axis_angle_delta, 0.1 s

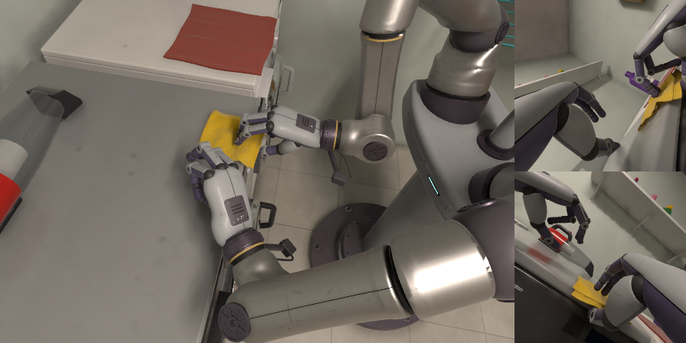R 557 6 7, 71 -20 -68, 66 -18 73, 32, tips 16 27 137, 25 76 138, 5 75 138, -11 31 88. L 655 111 66, 57 -70 -44, 4 56 -83, 40, tips 17 -23 137, 25 -80 138, 6 -80 138, -11 -31 88. Camera 607 453 574, -9 -55 -83, -100 8 5

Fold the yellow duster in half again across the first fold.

right position: 0.2 0.0 0.0; gripper: 3.2; thumb: 0.0 0.0 0.0; index: 0.0 0.0 0.0; middle: 0.0 0.0 0.0; ring: 0.0 0.0 0.0
left gripper: 4.1; thumb: 0.0 0.1 -0.1; index: 0.0 0.0 0.0; middle: 0.0 0.0 0.0; ring: 0.0 0.0 0.0
